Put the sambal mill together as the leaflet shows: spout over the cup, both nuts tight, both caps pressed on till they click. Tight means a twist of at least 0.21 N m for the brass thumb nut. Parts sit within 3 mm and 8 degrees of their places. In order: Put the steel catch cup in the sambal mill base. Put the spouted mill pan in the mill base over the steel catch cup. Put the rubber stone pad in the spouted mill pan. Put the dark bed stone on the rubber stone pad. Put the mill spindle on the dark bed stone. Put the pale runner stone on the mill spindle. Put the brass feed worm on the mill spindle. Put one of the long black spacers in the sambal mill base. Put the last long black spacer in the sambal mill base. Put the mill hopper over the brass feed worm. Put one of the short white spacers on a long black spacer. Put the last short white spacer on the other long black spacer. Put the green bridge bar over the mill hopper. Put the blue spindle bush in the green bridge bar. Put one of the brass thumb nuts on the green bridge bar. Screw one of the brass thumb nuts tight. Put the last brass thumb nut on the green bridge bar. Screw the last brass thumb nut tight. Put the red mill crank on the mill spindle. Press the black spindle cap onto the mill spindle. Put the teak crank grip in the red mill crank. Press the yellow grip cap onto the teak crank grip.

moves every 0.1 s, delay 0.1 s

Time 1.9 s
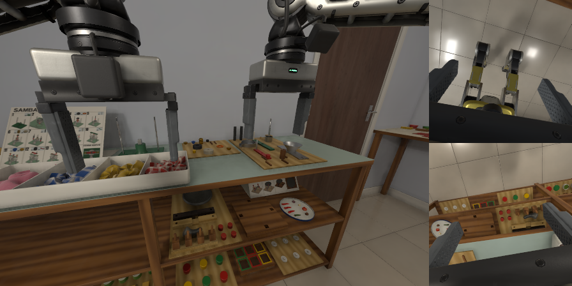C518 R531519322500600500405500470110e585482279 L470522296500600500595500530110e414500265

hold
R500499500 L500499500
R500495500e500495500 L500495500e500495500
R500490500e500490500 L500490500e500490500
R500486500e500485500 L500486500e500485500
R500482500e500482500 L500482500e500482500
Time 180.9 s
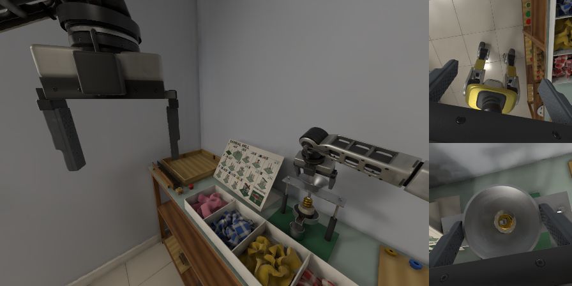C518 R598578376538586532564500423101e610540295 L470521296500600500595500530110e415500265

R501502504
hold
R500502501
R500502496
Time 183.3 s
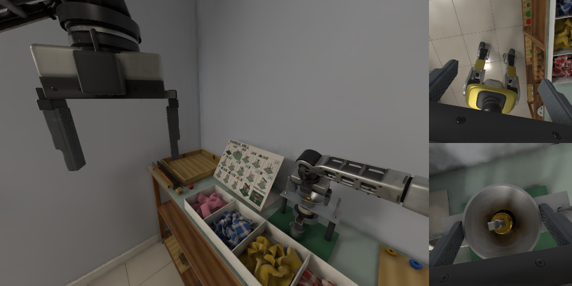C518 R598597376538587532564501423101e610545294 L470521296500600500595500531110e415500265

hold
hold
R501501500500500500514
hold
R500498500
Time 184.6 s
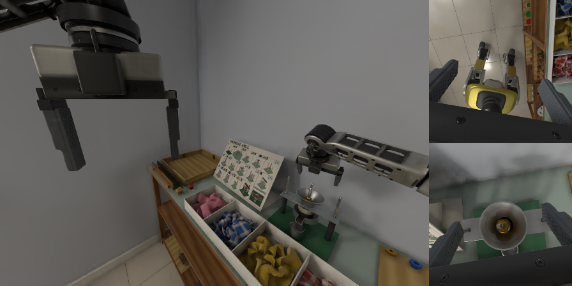C518 R601572375539584538569500428092e613539291 L470521296500600500595500531110e415500265

R549511482502495498468
R548515483503495498500
R542516484503495498500
R536516485502496498500
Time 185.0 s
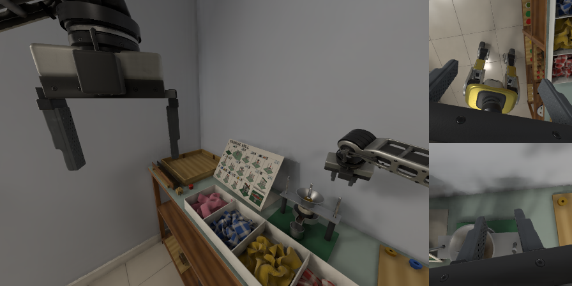C518 R621575368539581544575500434038e621540276 L470521296500600500595500530110e414500265

R529514488501497498500
R520510492501498499500
R510505496501499500500
hold
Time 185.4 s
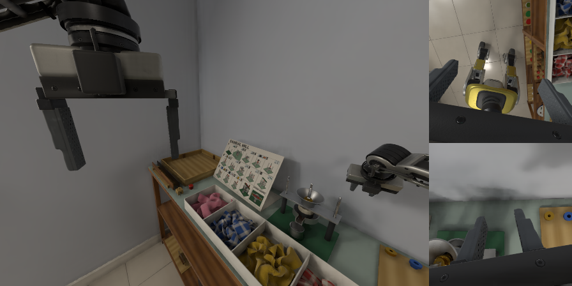C518 R634581363538579548578500437038e625540265 L470521296500600500595500531110e414500265

R500500500
hold
B499500500
B494500499
B486500497
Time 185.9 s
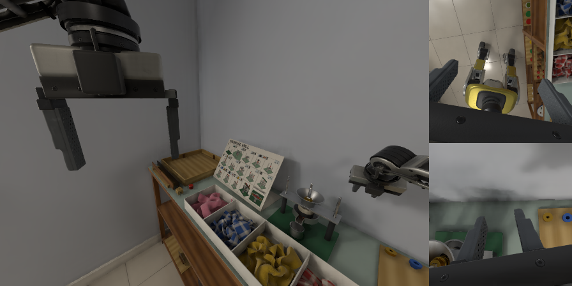C518 R635582362538579548578500438038e625540265 L470521296500600500595500531110e415500265

B475500495
B465500493
B456500491
B449501490
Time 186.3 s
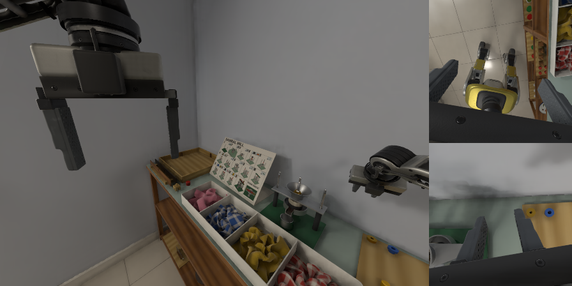C518 R635582362538579548578500438038e624540267 L470521296500600500595500530110e414500267

B443501488
B439501487
B436501487
B435501487
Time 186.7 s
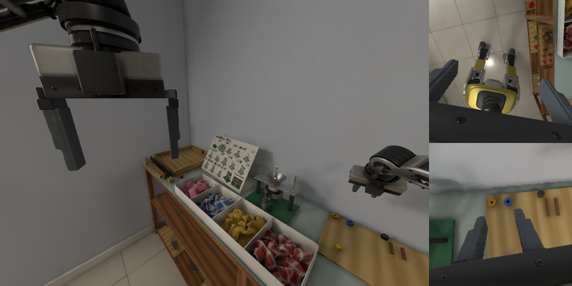C518 R635581362538579548578500438038e624540269 L470521296500600500595500530110e413500268

B435500487
B436500487
B440501488
B445501489
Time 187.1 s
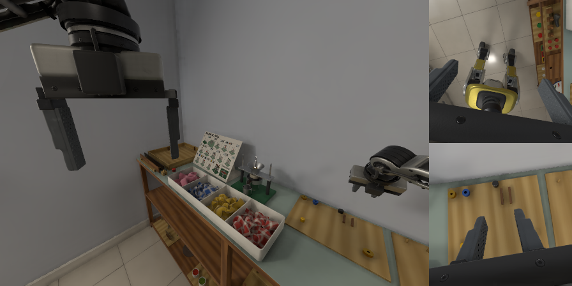C518 R634582362538579548578500438038e624540269 L470521296500600500595500530110e413500268

B452501490
B460500492
B468500494
B478500495
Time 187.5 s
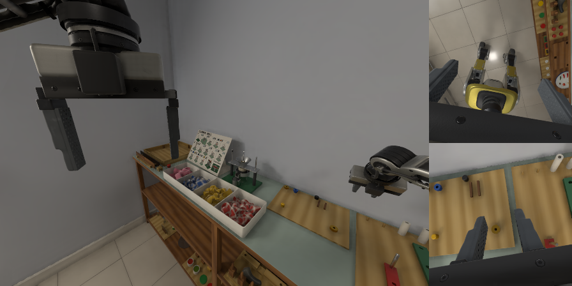C518 R634581362538579548578501438038e624541267 L470521296500600500595500530110e414500267

B488500497
B499500498
B510500493
B522500485
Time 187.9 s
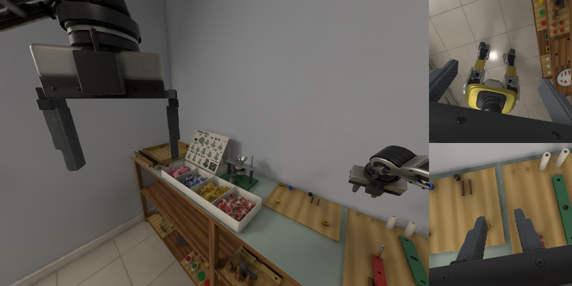C518 R634581362538579548578501438038e625541265 L470521296500600500595500531110e414500265

B534499477
R501501501 B544499470
B552498464
B557498459
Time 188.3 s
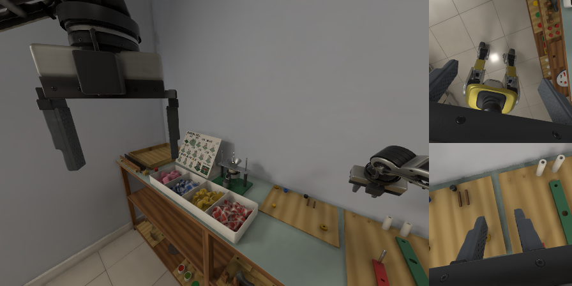C518 R635581362538579548578500438038e626540264 L470521296500600500595500531110e415500261

L501500501 B561498456
B563497456
B562497457
B559498459
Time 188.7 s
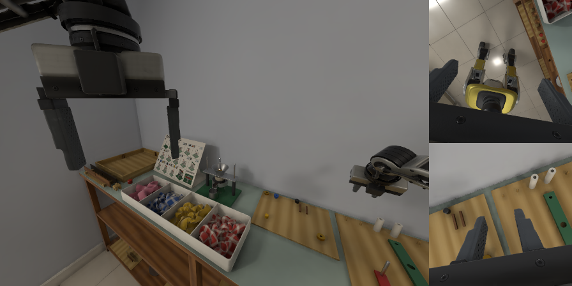C518 R635581362538579548578500438038e626540263 L470521296500600500595500530110e415500261

R501500499 B553498463
B545498468
B535499475
R500500499 B524500483
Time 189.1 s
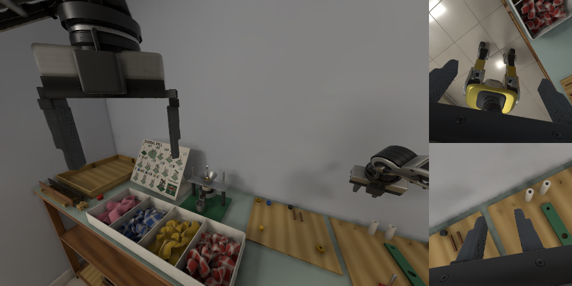C518 R635582362538579548578500438038e626540263 L470521296500600500595500530110e415500262

R499499499 L499500498 B513500491
hold
R500499499
hold
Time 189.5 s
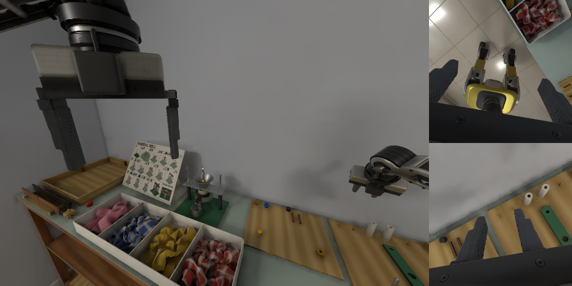C518 R635582362538579548578500438038e625540265 L470521296500600500595500530110e415500265

L500500500
hold
hold
R500500500
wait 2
